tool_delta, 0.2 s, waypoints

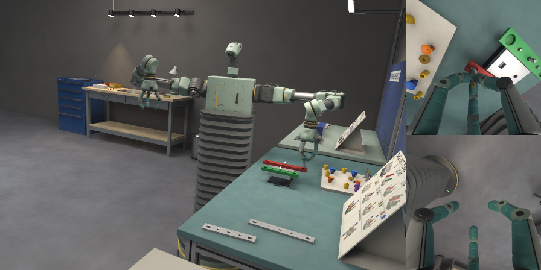R -287 244 1667, 0 100 0, -97 0 23, 63, tips 0 -39 147, 34 20 147, -34 20 147. L 520 391 1360, 0 100 0, -76 0 -65, 6, tips 0 10 145, 10 -6 145, -10 -6 145. Base. Camera 513, 2 23 97, 100 -7 0

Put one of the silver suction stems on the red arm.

R500500500500500500499t500499500i500500500m500500500 L500501507500500500494t500489494i485509490m516507490 B500500500
